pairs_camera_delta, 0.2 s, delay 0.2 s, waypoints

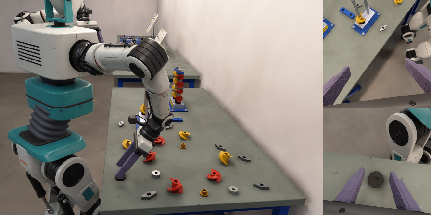R -154 228 1004, -61 76 23, -12 -37 92, 58. L -380 -317 1516, 29 95 9, -62 26 -74, 128. Base. Camera 629, 5 -93 -37

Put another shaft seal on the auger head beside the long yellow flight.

R: position x=-1 y=+17 z=+7 rotation rx=-0.3 ry=-0.1 rz=+0.0 | L: position x=+0 y=+0 z=+0 rotation rx=-0.3 ry=+0.2 rz=-0.3 | base forward=+0 left=+0 turn_left=+0.0
